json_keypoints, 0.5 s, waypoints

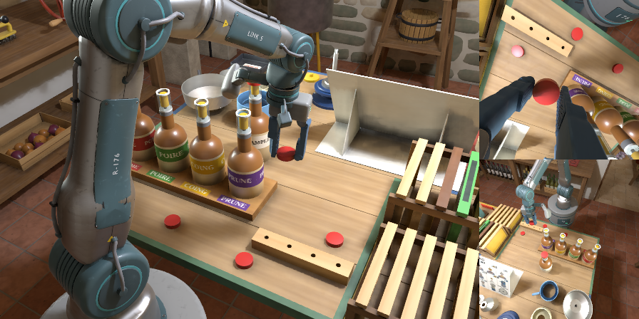R 395 -292 232, 2 7 -100, 23 97 7, 41. Base. Camera -410 -293 829, 79 9 -61, 8 -100 -4
{"arm": {"points": [392.5, -300.1, 351.6, 388.1, -321.3, 229.7, 402.2, -261.7, 234.3]}, "base": [0.0, 0.0, 0.000]}

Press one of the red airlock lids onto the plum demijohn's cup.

{"arm": {"points": [473.7, -239.3, 428.2, 468.2, -254.1, 306.5, 484.7, -205.4, 310.8]}, "base": [0.0, -0.8, 0.001]}
